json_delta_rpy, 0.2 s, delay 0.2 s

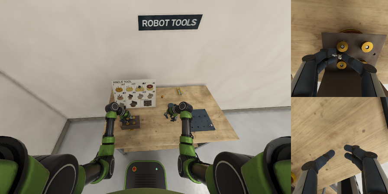R 501 -219 78, 0 0 -100, -40 -92 0, 23, tips 0 -20 146, 12 20 147, -12 20 147. L 481 167 71, 1 -1 -100, 3 -100 1, 13, tips 0 13 142, 12 -17 145, -12 -15 145. Base. Head 0 52. Camera 108 -1 887, 62 0 -78, 0 -100 0

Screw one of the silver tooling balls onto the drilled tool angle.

{"left": {"grip": 0.15, "thumb": {"thumb_x": 0.0, "thumb_y": 3.0, "thumb_z": 0.0}, "index": {"index_x": 0.0, "index_y": -1.3, "index_z": 0.1}, "middle": {"middle_x": 0.0, "middle_y": -1.9, "middle_z": -0.5}}}
